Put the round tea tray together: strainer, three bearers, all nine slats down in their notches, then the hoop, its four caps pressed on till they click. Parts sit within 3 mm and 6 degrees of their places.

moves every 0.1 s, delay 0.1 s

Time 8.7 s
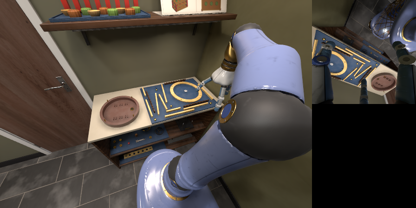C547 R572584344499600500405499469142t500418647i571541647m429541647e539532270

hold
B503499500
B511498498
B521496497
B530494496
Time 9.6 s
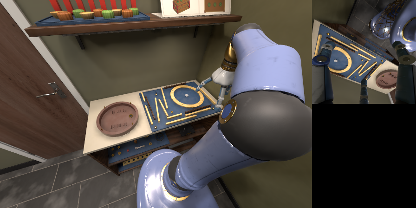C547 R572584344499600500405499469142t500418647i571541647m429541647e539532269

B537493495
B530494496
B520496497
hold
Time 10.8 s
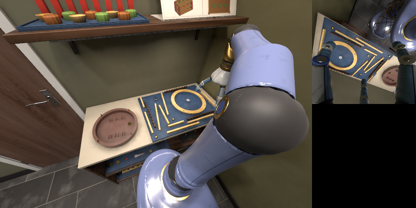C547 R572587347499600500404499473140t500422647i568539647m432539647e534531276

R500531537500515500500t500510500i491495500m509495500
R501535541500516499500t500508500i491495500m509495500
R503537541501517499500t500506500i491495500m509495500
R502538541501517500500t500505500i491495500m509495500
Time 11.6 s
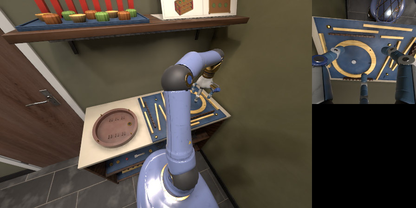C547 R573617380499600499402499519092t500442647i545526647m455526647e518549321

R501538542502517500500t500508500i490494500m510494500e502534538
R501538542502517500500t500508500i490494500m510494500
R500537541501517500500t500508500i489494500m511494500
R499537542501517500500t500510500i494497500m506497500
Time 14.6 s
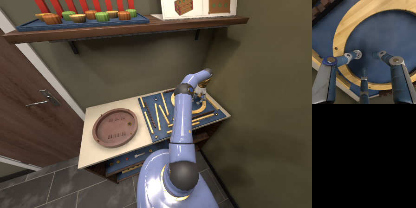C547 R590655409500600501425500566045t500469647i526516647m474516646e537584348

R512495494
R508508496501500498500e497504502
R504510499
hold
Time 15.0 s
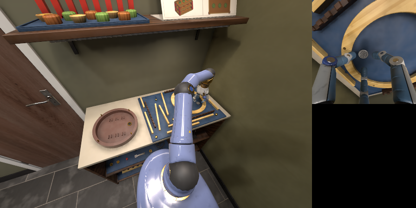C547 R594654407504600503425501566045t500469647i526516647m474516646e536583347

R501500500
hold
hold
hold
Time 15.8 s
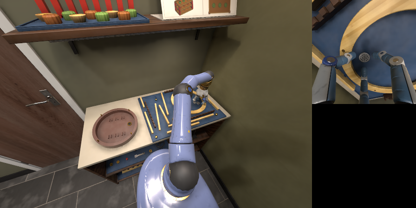C547 R595659407505600503425502566045t500469647i526516647m474516646e536585348

R500507499
R500503500499500500500
Rt500499500
hold
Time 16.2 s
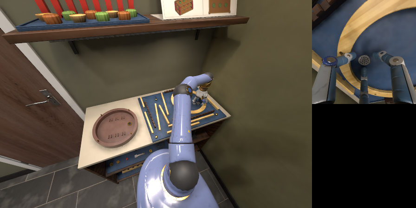C547 R595661407505600502425502566045t500470647i527516647m474516646e536586349

hold
Rt500505500i496497500m503498500
hold
Rt500505500i496497500m503498500
Rt500505500i495497500m503498500
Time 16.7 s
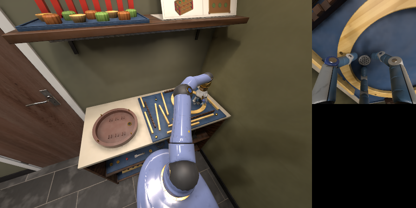C547 R595661407505600502425502566037t500475647i523513647m476514646e536586349

Rt500505500m503498500
Rt500505500i495497500m503498500
Rt500505500i495497500m504498500
Rt500501500i499500500m504498500
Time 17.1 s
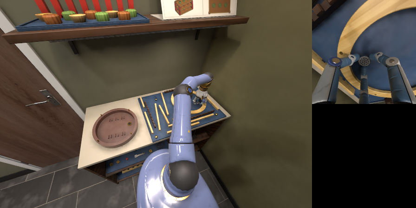C547 R595661407505600502425502566028t500480647i519511647m480512647e536586349

Rt500503499i496498498m503498499
R500501500t500508496i489494494m509494495
Rt500513494i483490491m515491492
Rt500510495i487492493m511494494
Ri487492494m511494495
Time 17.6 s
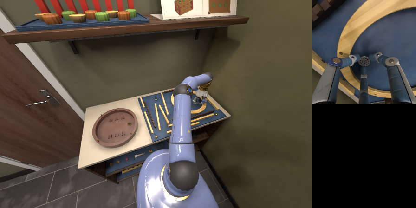C547 R595661407505600502425502566025t500481646i518511646m481511646e536586349

R500495500
R500488500
R494478497
R483470493500501500500
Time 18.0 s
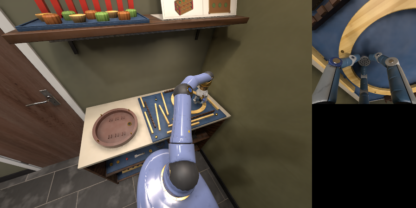C547 R594657407505600502425502566026t500481646i518511646m481511646e535584348

R470469489
R458475484500501501500t500511495i486491493m513493494e459472486
R450483481t500512495i484490492m515492493
R446490481499501500500t500514494i482489491m516491492
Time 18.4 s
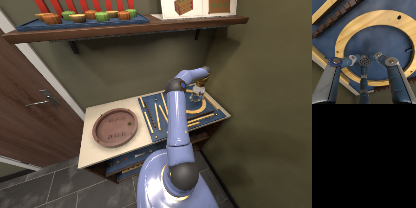C547 R578646401504600503425501567025t500481646i518510646m481511646e520572342

R446495480499501500500
R445498480499501501500t500513494e458483476
R445499480499502501500i482489490e460487476
R445500480e463488474
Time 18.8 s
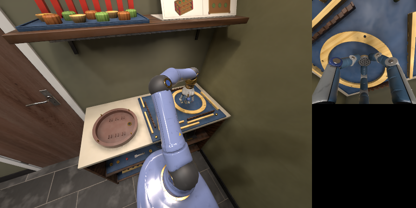C547 R556645393504600503427501568025t500481646i518510646m481511646e502564331

R446501480e466488472
R445501480499501501500e469490471
R445500480e471491470
R445499480499501501500e473492469
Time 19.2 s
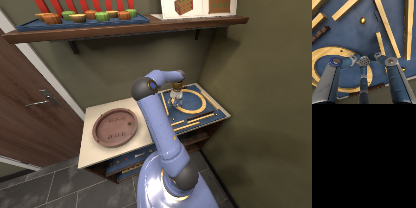C547 R533645385503600503428500569025t500481646i518510646m481511646e488559319

R446499480e475494469
R447500479499501501500e477495468
R447500479499501501500e479497468
R447500480e480498469
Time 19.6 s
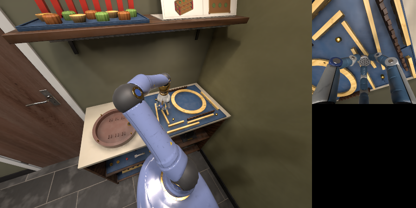C547 R511645377503600502429500570025t500481646i518510646m481511646e478556305

R445500480499501501500e481500469
R445499480i482490490m517492492e483501470
R446499479499502501500e484502471
R447500479e486503472
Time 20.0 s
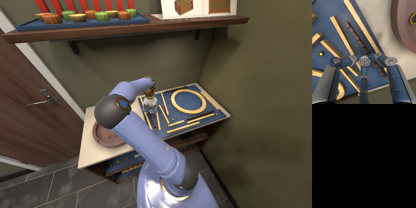C547 R488645368502600502430500571025t500481646i518510646m481511646e471557292

R446501480e487505474
R446501481e487507476
R447502481500501501500e487508478
R448504480e488510480
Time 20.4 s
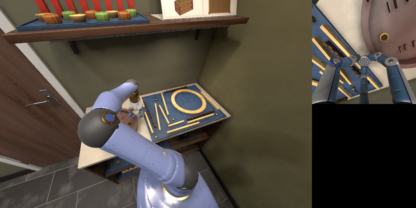C547 R466646360502600502431500572025t500481646i518510646m481511646e465560282

R458509483499501501500e489510486
R473516489
R488516496
R496509499
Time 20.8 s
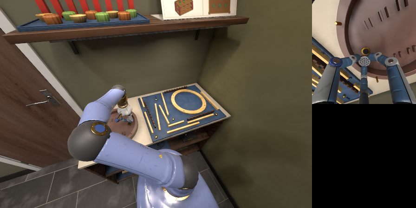C547 R453651355502600501431501573025t500481646i518510646m481511646e461564278

R500502500
hold
R501500501
hold
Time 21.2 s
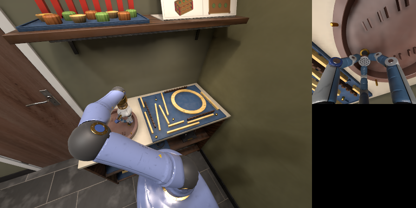C547 R453652355501600501431500573025t500481646i518510646m481511646e461564278

hold
Ri481491490
hold
R500503500
R500510500500501501500
R500515499
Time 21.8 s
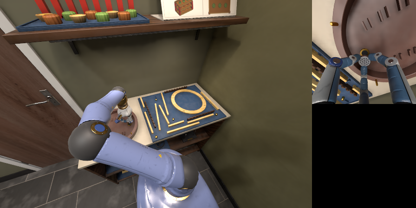C547 R453653355501600501431500573025t500482646i518510646m481511646e460565279

R500517499500500501500
R500516500
R500513501
R500509500
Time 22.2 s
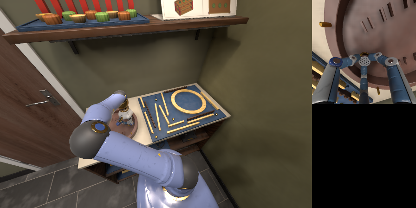C547 R453660355500600501432500573025t500482646i518510646m481511646e459567281

R500505499e497505499
R500502500
hold
hold
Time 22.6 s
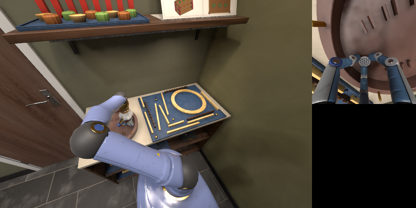C547 R453661355500600501432499573025t500482646i518510646m481511646e458568280

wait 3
Rt500506498i490495496m509496497
Rt500499500i499500500m501500500
R500501500i501500500m499500500
Rt500499500i501501500m499501500
Rt500498500i501501500m499501500
R500500500t500497500i502501500m498501500
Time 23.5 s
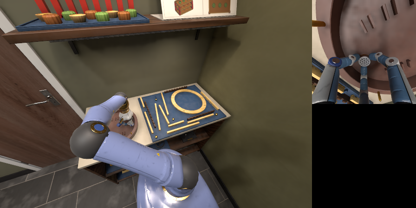C547 R453661355500600501432499573029t500480646i520511647m479512646e458568281

Rt500493500i505503500m495503500
Ri506504500
Ri504503500m498501500
Ri501501500m501500500
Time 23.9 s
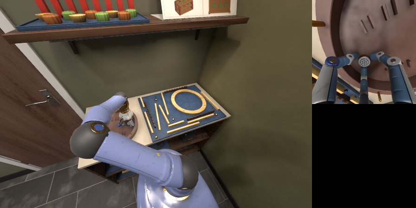C547 R453661355500600501432499573040t500473646i524514647m474515646e458568281

R500495500
R500487500
R502479501500499500500
R505475503500496500500
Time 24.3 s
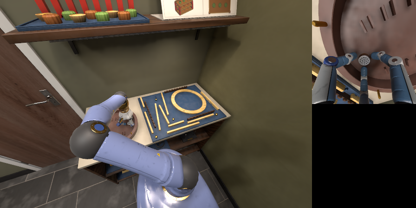C547 R453658355500600501432499573040t500472646i525514647m476514646e460565280

R509477506500491500500
R514484509500486501500e510489507
R518490512500483501500
R520493512500482501500
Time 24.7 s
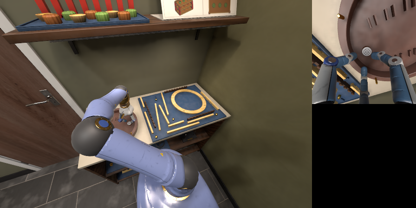C547 R457650358499600501421498562040t500472646i524514647m476514646e464560282

R521495512500482500500
R521497512500481500500
R520498513500481500500
R520499513500482501500e509496515
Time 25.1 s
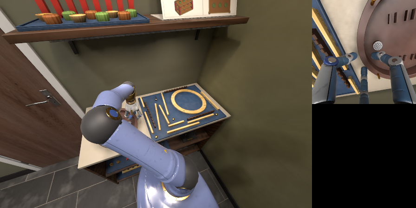C547 R466648363498600500408498539040t500472646i524514647m476514646e470556288

R521499513500482501500
R520500512500482501500
R520500512500482501500
R521500513500482501500
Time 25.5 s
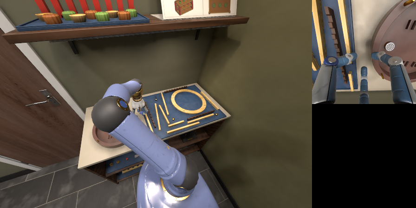C547 R474648368496600499401496513040t500472646i524514647m476514646e474554295

R521501513501481500500
R520502513501481500500e509499514
R520502512501482501500e509500515
R520504512500482501500
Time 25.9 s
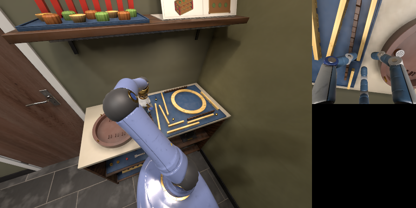C547 R482649374496600499401495486040t500472646i524514647m476514646e479554301

R517508510500485501500
R510514507501491501500
R505514503501496500500
R502508501
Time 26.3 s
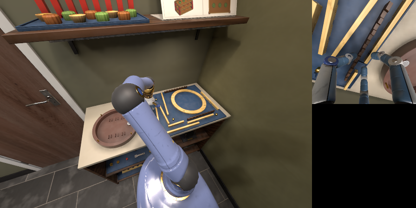C547 R488653377494600498405494469040t500472646i524514647m476514646e481555307

R500503500
hold
hold
hold
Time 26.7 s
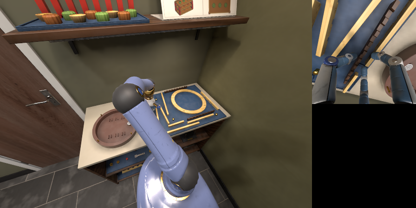C547 R488655377495600498405495468040t500472646i524514647m476514646e481555307

R501507500t500504500i495497500m504498500
R501514500
R501516500t500504500m504498500
R500512500t500504500i496498500m504497500
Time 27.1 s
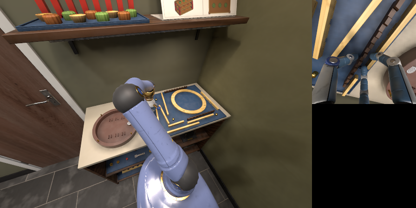C547 R488659377495600498405495468032t500476646i520512647m479513646e480557309

R500507500t500500501i499499500m500499500
Rt500506498i492495496m507495497
Rt500513494i483490491m516491492
Rt500517492i479488488m520489489
